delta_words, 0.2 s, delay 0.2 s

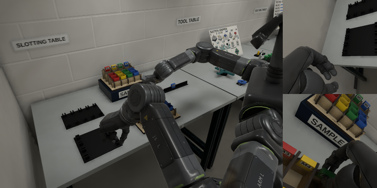R 35 542 863, -1 100 2, -53 -2 85, 8, tips 15 34 124, 24 57 126, 7 58 126, -10 43 56, -22 42 51. L -82 432 413, 0 100 0, 93 0 -36, 10, tips 15 -34 125, 24 -59 125, 6 -59 126, -10 -40 66, -21 -39 60. Base. Camera 634, -1 53 85, 100 1 0

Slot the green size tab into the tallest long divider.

R down 1 tipaway 0 open 6t500497500i500504500m500504500r500499500l500500500 L right 0 close 1t500500500i500500500m500500500r500500500l500500500 B500500500
